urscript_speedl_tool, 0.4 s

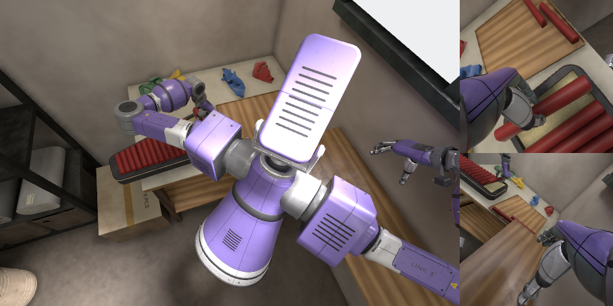R 500 634 325, 0 100 0, -43 0 90, 96, tips 15 -12 123, 21 106 124, 4 106 125, -13 107 122. L -132 880 690, -41 89 -18, -83 -45 -34, 10, tips 15 -29 124, 15 -65 125, 7 -44 63, -10 -42 56. Base. Camera 1006, 0 86 51, 100 0 0

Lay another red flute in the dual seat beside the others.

speedl(in_tool([0.000, 0.000, 0.000, 0.00, 0.00, 0.00]), a=5) # right
rq_move(0) # right
set_thumb([0.000, 0.000, 0.000]) # right
set_index([0.000, 0.000, 0.000]) # right
set_middle([0.000, 0.000, 0.000]) # right
set_ring([0.000, 0.000, 0.000]) # right
speedl(in_tool([0.003, 0.012, 0.055, -0.05, 0.08, -0.15]), a=5) # left
rq_move(255) # left
set_thumb([0.000, 0.000, 0.000]) # left
set_index([0.000, 0.000, 0.000]) # left
set_middle([0.000, 0.000, 0.000]) # left
set_ring([0.000, 0.000, 0.000]) # left
set_base([0.000, 0.000, 0.000])
